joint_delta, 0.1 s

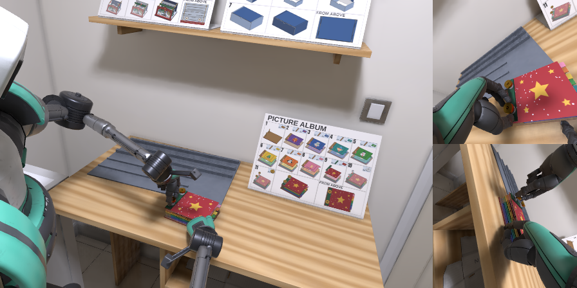R joints 43 18 -67 84 56 -34 -46, 477 123 0, 40 20 -89, 0 98 22, 0, tips 33 78 94, 29 110 122, 6 40 64, -10 37 59, -22 37 54. L joints 65 60 -86 120 33 -100 119, 432 277 69, 2 5 -100, -54 -84 -5, 22, tips 15 -28 124, 24 -65 125, 7 -65 125, -10 -40 66, -21 -39 60. Torso joints 298. Base. Camera 171 -475 679, 42 78 -45, 89 -44 8

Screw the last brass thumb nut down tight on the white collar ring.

R500499499499497499502500t500500500i501501500m500500500r500500500l500500500 L501508497506492517480480t500492500i500498500m500505500r500500500l500500500 B500500500
